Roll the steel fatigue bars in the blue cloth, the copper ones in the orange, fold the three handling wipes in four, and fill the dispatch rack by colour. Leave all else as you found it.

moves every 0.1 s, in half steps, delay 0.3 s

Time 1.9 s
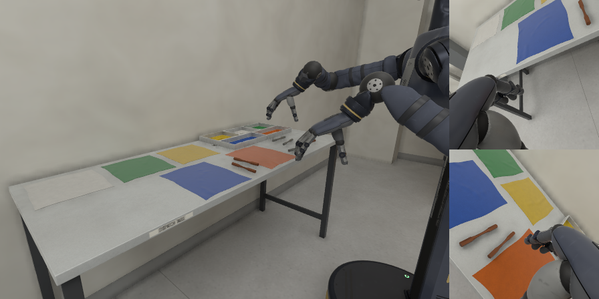C516 R559543514500600500407500538096t515488623i521606624m504606625r487607622l472604602e629507575 L569554414500600500593500462096t515512623i521394624m504394625r487393622l472396602e641544359

B502500577
B502500574
B502500569
B502500563
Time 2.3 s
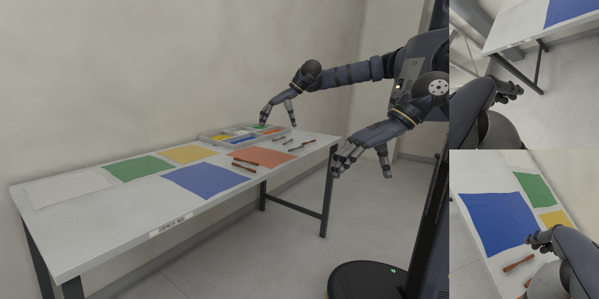C516 R550543483500600500401500514096t515488623i521606624m504606625r487607622l472604602e602507558 L584555388500600500599500486096t515512623i521394624m504394625r487393622l472396602e667544352

B502500557
B502500550
R500500503 L498500501 B502500543
B501500535
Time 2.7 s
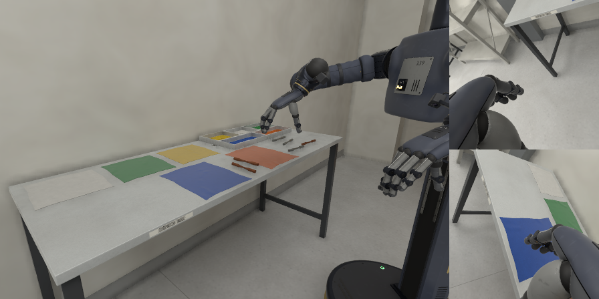C516 R548543455500600500400500494096t515488623i521606624m504606625r487607622l472604602e584507539 L600555370500600500600500506096t515512623i521394624m504394625r487393622l472396602e690544351

R500500503 B501500527
L500498503 B501500519
B500500510
R500500503 B502500503
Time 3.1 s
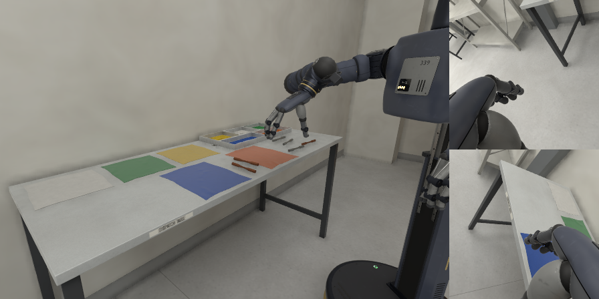C516 R549543439500600500402500482096t515488623i521606624m504606625r487607622l472604602e574507526 L612555360500600500598500519096t515512623i521394624m504394625r487393622l472396602e705544353

B510500499
B521500499
B532500500
B542500501
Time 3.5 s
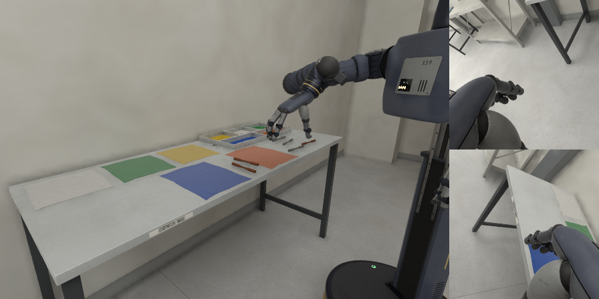C516 R550543436500600500402500479096t515488623i521606624m504606625r487607622l472604602e571507522 L614554359500600500598500521096t515512623i521394624m504394625r487393622l472396602e708543354

B551500501
B558500501
B562500501
B565500501
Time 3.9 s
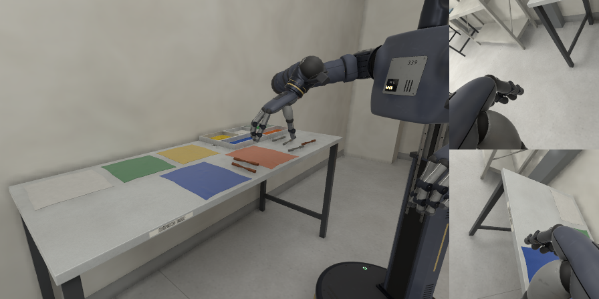C516 R535543433500600500402500479096t515488623i521606624m504606625r487607622l472604602e559507519 L599554356500600500598500521096t515512623i521394624m504394625r487393622l472396602e695544351

B566500500
B565500500
B562500500
L501500502 B558500500
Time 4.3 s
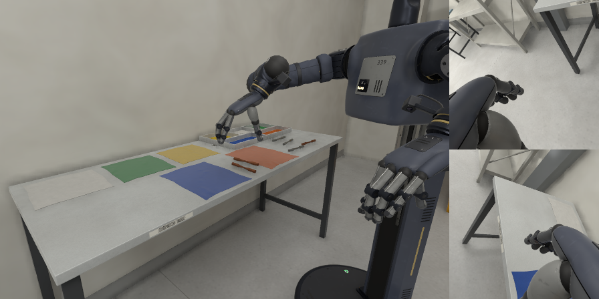C516 R508543427500600500402500479096t515488623i521606624m504606625r487607622l472604602e533507513 L572554350500600500598500521096t515512623i521394624m504394625r487393622l472396602e670543345

B551500500
B542500501
B532500501
B522500500
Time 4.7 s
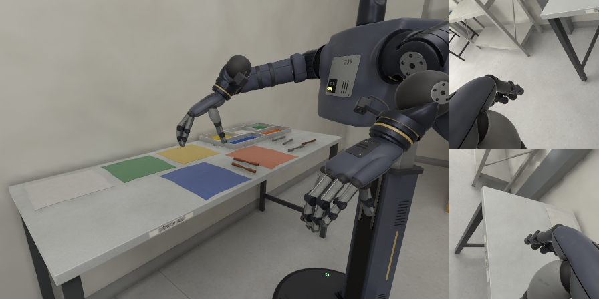C516 R482543421500600500402500479096t515488623i521606624m504606625r487607622l472604602e506507508 L546555344500600500598500521096t515512623i521394624m504394625r487393622l472396602e643543340

B511500499
B503500495
B500500485
B501500471
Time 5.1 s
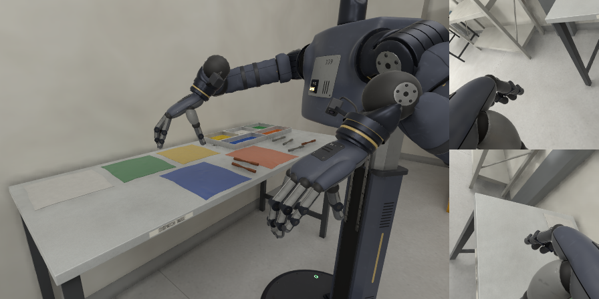C516 R469544418500600500402500479096t515488623i521606624m504606625r487607622l472604602e492507504 L534555341500600500598500521096t515512623i521394624m504394625r487393622l472396602e629543336

R498500504 L497500502 B502500458
R494502505 B503500447
B503500438
L500498503 B503500431
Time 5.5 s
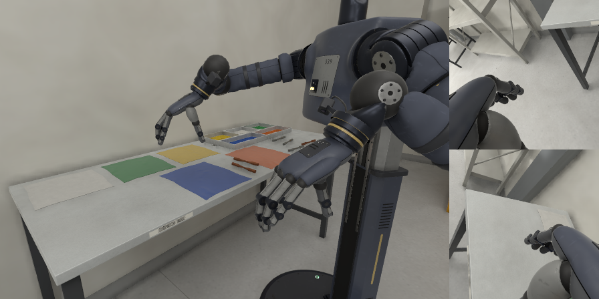C516 R468543426500600500401500484096t515488623i521606624m504606625r487607622l472604602e493507509 L528555345500600500599500516096t515512623i521394624m504394625r487393622l472396602e623544335

R504498502 B504500427
B504500425
B504500425
B504500427
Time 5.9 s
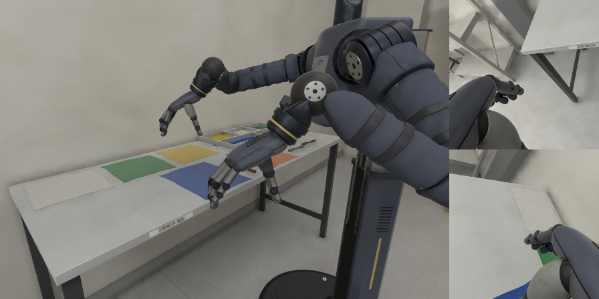C516 R465543452500600500400500504096t515488623i521606624m504606625r487607622l472604602e505507527 L508555361500600500600500496096t515512623i521394624m504394625r487393622l472396602e601543333

B504500433
B503500441
B503500450
B502500461
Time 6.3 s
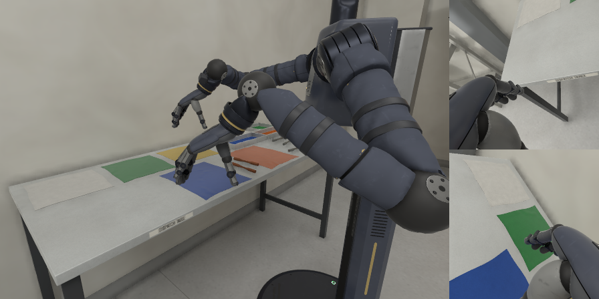C516 R467543482500600500403500526096t515488623i521606624m504606625r487607622l472604602e523507547 L489555384500600500597500474096t515512623i521394624m504394625r487393622l472396602e573543335

R499500498 L500500497 B502500474
B501500488
R499500496 L502500496
hold
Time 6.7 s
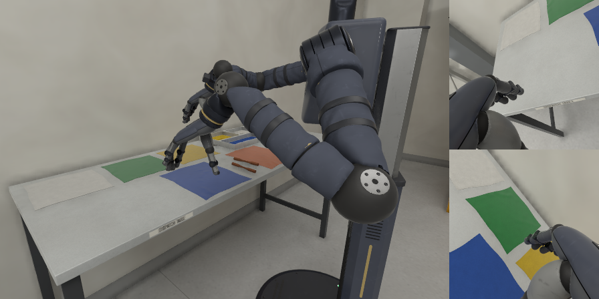C516 R472543500500600500408500539096t515488623i521606624m504606625r487607622l472604602e539507557 L480555400500600500592500461096t515512623i521394624m504394625r487393622l472396602e555543341

hold
hold
hold
R500502500 L500502500
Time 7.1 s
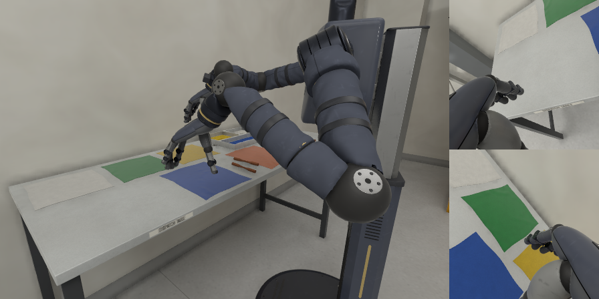C516 R473543501500600500408500540096t515488623i521606624m504606625r487607622l472604602e541507558 L480555401500600500592500460096t515512623i521394624m504394625r487393622l472396602e553543342

R500512500e500512500 L500512500e500512500
R500528500e500530500 L500528500e500530500
R500544500e500542500 L500544500e503542500
R500552500e501546502 L500552500e506544501
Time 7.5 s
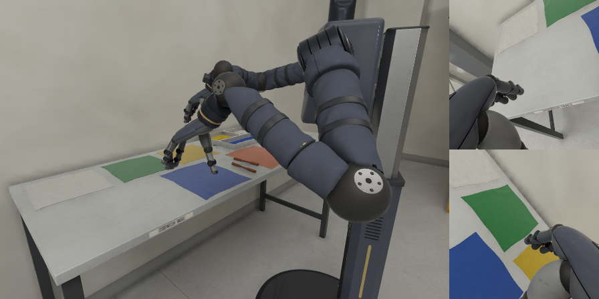C516 R473544501500600500408500540096t515488623i521606624m504606625r487607622l472604602e540507558 L480555401500600500592500460096t515512623i521394624m504394625r487393622l472396602e553544342

R500550500e501546502 L500550500e506544501
R501542502e500542500 L500542500e500542500
R500536500e500540500 L500536500e497540500
R500528500e497534500 L500526500e492538499
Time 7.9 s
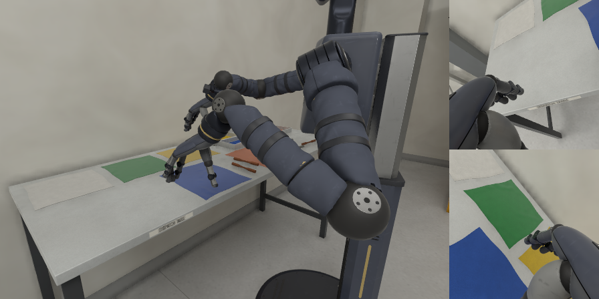C516 R473554501500600500408500540096t515488623i521606624m504606625r487607622l472604602e541515558 L480565401500600500592500460096t515512623i521394624m504394625r487393622l472396602e554551342

Re497520500 L501512502e492522499
hold
hold
hold
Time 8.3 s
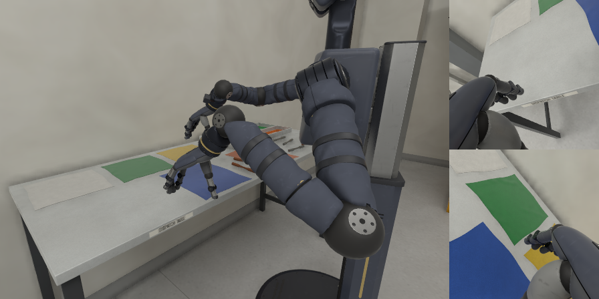C516 R473561501500600500408500540096t515488623i521606624m504606625r487607622l472604602e540524558 L480572401500600500592500460096t515512623i521394624m504394625r487393622l472396602e553560342

hold
hold
Rr500499500
Ri501500500m501500500r500480501l501492504
Ri502500500m502500500r501448487l503463506 L500500500
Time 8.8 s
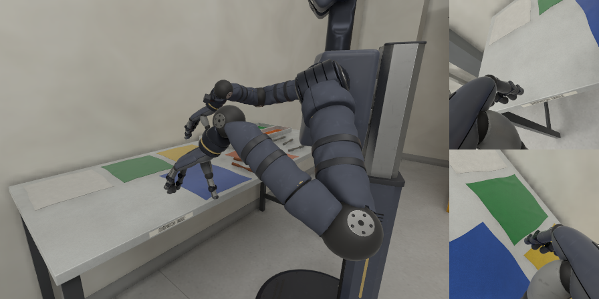C516 R473561501500600500408500540096t515488623i521606624m504606625r487607622l472604602e540525558 L480572401500600500592500460096t515512623i521394624m504394625r487393622l472396602e553561342

Rr502437457l507439486
Ri502500500r502457447l506446460
Rr502485460l505472455
Rr501499486l501496473
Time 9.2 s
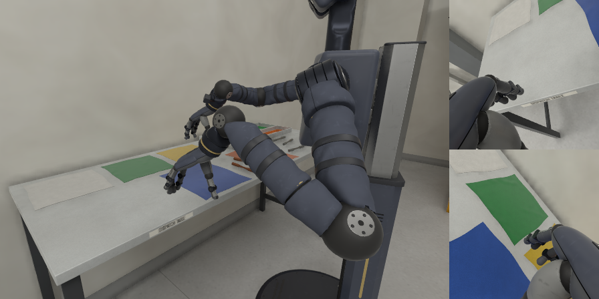C516 R473561501500600500408500540096t515488623i522605624m505606625r488568617l473580609e540525558 L480572401500600500592500460096t515512623i521394624m504394625r487393622l472396602e553561342

Rr500500498l500500491
R502502503t500504501i500493501m500496500r500500497l500501495
R519506519500502500500t500512501i500485501m500488500
R536510535500504500500t500511501i500486501m500488500
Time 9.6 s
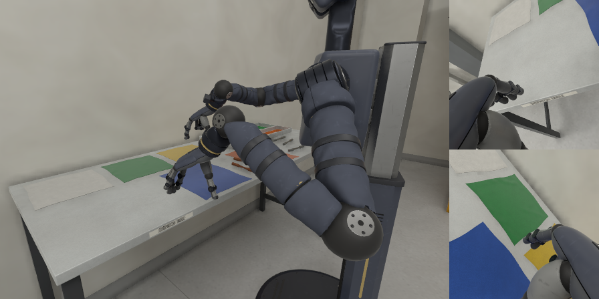C516 R473561501500600500408500540096t515488623i524605624m506606625r490540569l479539564e540525558 L480572401500600500592500460096t515512623i521394624m504394625r487393622l472396602e553561342

R546514548500506500500t500513500i500489500m500488500
R550516555500508500500t500512500i500489500m500488500
R553518558500508500500t500513500i500489500m500488500
R557518560500508500500t500513500i500489500m500488500
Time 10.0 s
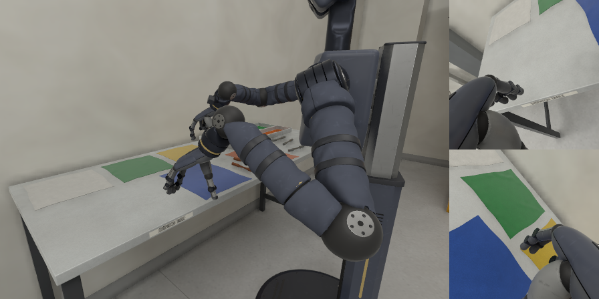C516 R478562506500600500409500542079t515499624i524591626m506595625r490540566l479539560e544525562 L480572401500600500592500460096t515512623i521394624m504394625r487393622l472396602e553561342

R562518564500508500500t500511500i500490500m501488500
R564520567499508498500t500509500i500495500m501495500
R566520568499510498500t500502500i500496500m500495500
R565520571502510499500t500502500m500497500
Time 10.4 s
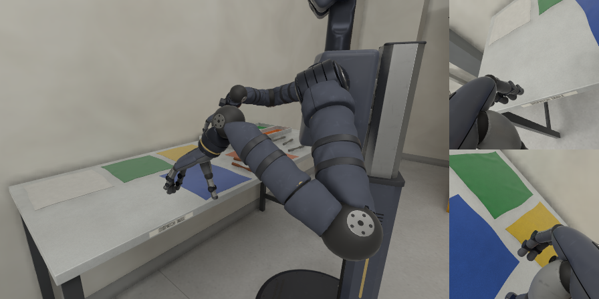C516 R489566519499600500412499547050t515514624i524577626m506580625r490540566l479539560e557527572 L480572401500600500592500460096t515512623i521394624m504394625r487393622l472396602e553561342

R565520571502508499500i500497499
R567522570500508500500t500509499i499495499m500495499r500501498l500500498
R567522570500510500500t500502500i500499500m500499500r500501500l501500500
R567522570499510498500i500502500
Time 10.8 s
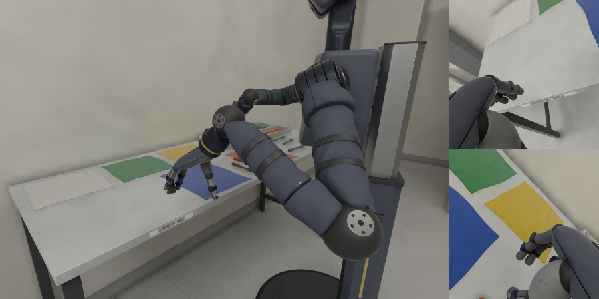C516 R504571534500600500415500553038t515519624i524572626m506573625r490540566l479539560e575526582 L480572401500600500592500460096t515512623i521394624m504394625r487393622l472396602e553561342

R566520568499508498500r500500501l500500501
R564520567500508500500t500498500i500502500m500501500
R562518564502508499500
R558516559502506499500
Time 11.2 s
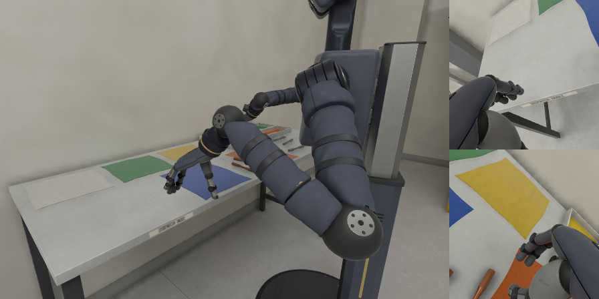C516 R518575550500600499419500559034t515523624i524571625m506572625r490541566l479539560e598523587 L480572401500600500592500460096t515512623i521394624m504394625r487393622l472396602e553561342

R559514556500506500500
R560514555500508500500
R565514551500508500500
R569516546500506500500
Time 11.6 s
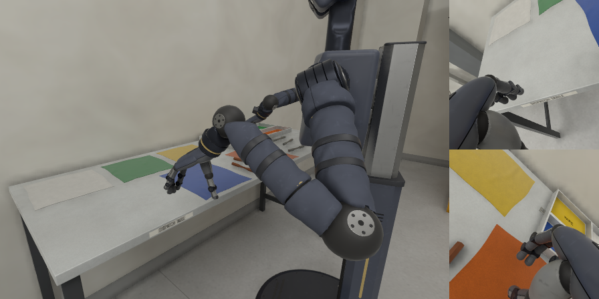C516 R531579563500600500422500563036t515521624i524572625m506572625r490540566l478539560e618515587 L480572401500600500592500460096t515512623i521394624m504394625r487393622l472396602e553561342

R575516541500506500500
R579516539500506500500
R581514535500506500500
R584514533500506500500
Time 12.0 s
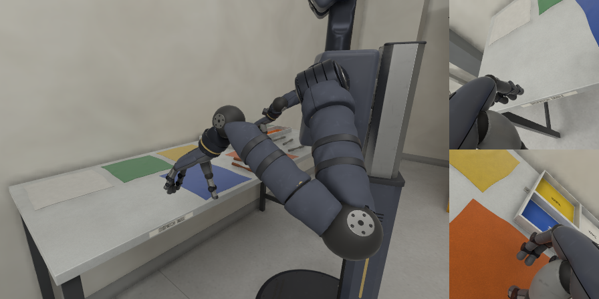C516 R546583574500600500426500567036t515521624i524572625m506572625r490540566l478539560e634506582 L480572401500600500592500460096t515512623i521394624m504394625r487393622l472396602e553561342

R584514530500506500500e551456458
R583514528500506500500e548462457
R581512525500506500500e545468457
R579512523e547480453
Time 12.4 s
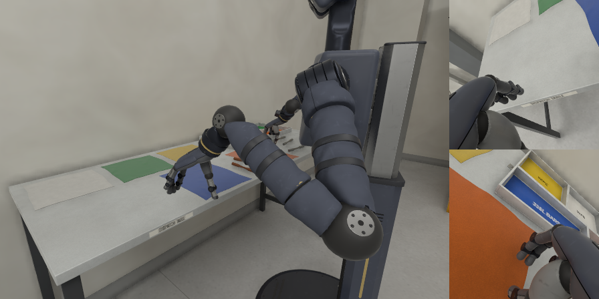C516 R564586582500600500429500570036t515521624i524572625m506572625r490540566l478539560e647494575 L480572401500600500592500460096t515512623i521394624m504394625r487393622l472396602e553561342

R575512521500504500500e548496450
R571510519500506500500e549502449
R567510517e545506450
R562510516499504498500e538508454
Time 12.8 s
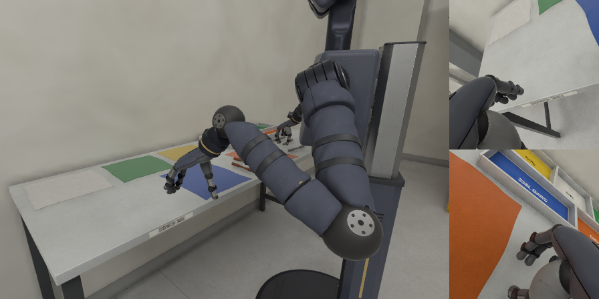C516 R581589587500600500431500573036t515521624i524572625m506572625r490540566l478539560e658487565 L480572401500600500592500460096t515512623i521394624m504394625r487393622l472396602e553561342

R553508515e529508461
R543506515500504500500e522506469
R526504511
hold
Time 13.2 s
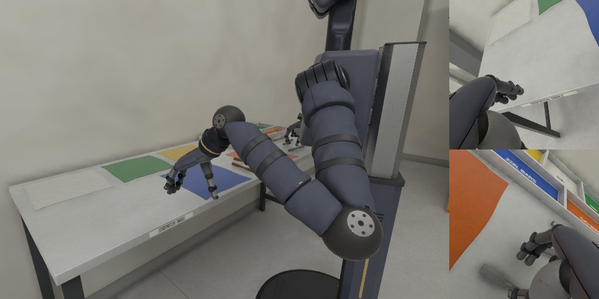C516 R596591591500600500434500575036t515521624i524572625m506572625r490540566l478539560e667489554 L480572401500600500592500460096t515512623i521394624m504394625r487393622l472396602e553561342

hold
R500500500
hold
R502508499
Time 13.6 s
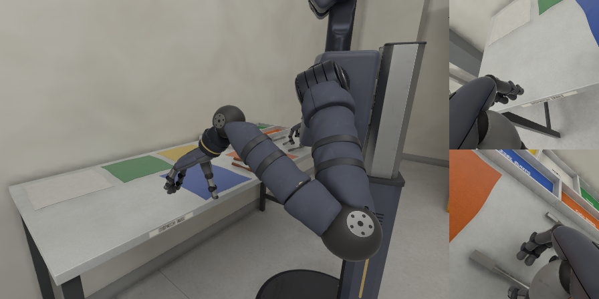C516 R600591592500600500435500576036t515521624i524572625m506572625r490540566l478539560e670489550 L480572401500600500592500460096t515512623i521394624m504394625r487393622l472396602e553561342

R502514499e506520498
R502518499e508526497
R502520499e506526498
R502520499e506530495
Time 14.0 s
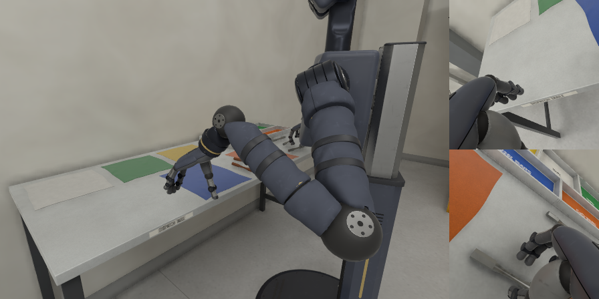C516 R600593592500600500435500576036t515521624i524572625m506572625r490540566l478539560e670490550 L480572401500600500592500460096t515512623i521394624m504394625r487393622l472396602e553561342

R502516499e505524496
R502510499e503514498
hold
hold
